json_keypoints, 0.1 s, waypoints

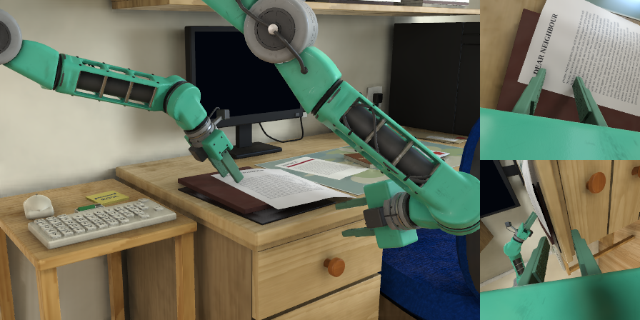R 95 -450 16, 65 66 -37, -26 -27 -93, 40. L 338 -201 24, 40 -43 -81, -73 -68 0, 50. Base. Camera -870 -393 360, 96 14 -23, 14 -99 0
{"right": {"points": [17.1, -529.3, 60.1, 102.7, -441.5, 43.5, 87.1, -457.7, -12.5]}, "left": {"points": [290.2, -149.5, 122.0, 312.3, -224.3, 24.3, 363.3, -176.8, 24.4]}, "base": [0.0, 0.0, 0.000]}

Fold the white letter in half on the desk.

{"right": {"points": [16.8, -529.2, 60.2, 102.4, -441.4, 43.5, 86.9, -457.6, -12.5]}, "left": {"points": [274.9, -148.0, 117.8, 296.9, -221.8, 19.3, 347.6, -173.7, 19.4]}, "base": [-0.1, 0.2, 0.000]}
